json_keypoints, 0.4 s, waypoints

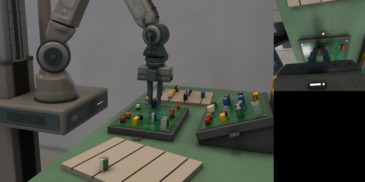R 429 30 46, 0 0 -100, 100 0 0, 19. Camera 699 -937 327, -32 92 -24, 94 33 1
{"arm": {"points": [429.5, 29.6, 165.7, 409.8, 29.7, 45.8, 448.5, 29.6, 45.7]}}

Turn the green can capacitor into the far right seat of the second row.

{"arm": {"points": [431.5, -19.4, 198.4, 405.5, -19.1, 78.5, 457.2, -19.6, 78.4]}}
